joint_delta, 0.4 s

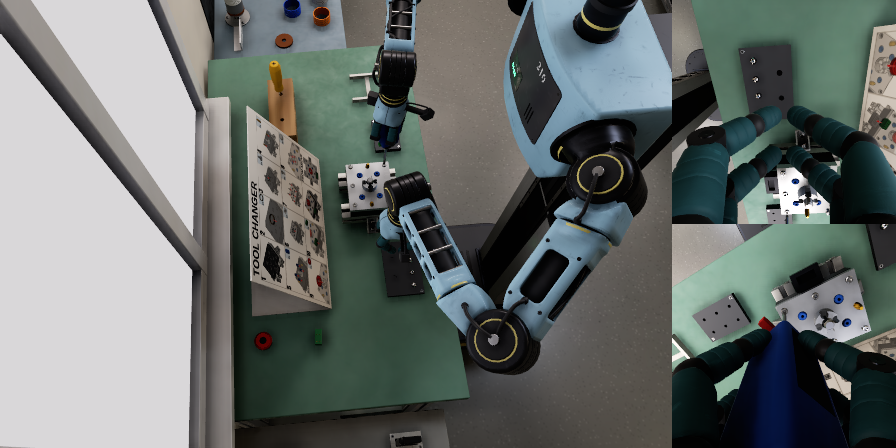R joints 52 43 -78 127 59 -95 15, 332 -111 1065, 2 -1 -100, 43 90 0, 18, tips 20 -16 129, 19 18 130, -19 17 130, -19 -17 130. L joints 56 50 -85 125 -120 85 71, 341 147 1033, 0 1 -100, 100 -7 0, 3, tips 19 10 131, 19 -10 131, -19 -9 131, -19 10 131. Torso joints 917. Base. Camera 482 577 2106, -1 -41 -91, -100 8 -2

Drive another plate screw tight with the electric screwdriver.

R524490525484535480486485t498525487i500461475m500462475r502539474 L500500500500500500500499t500500499i500501500m500500500r500500500 B500500500
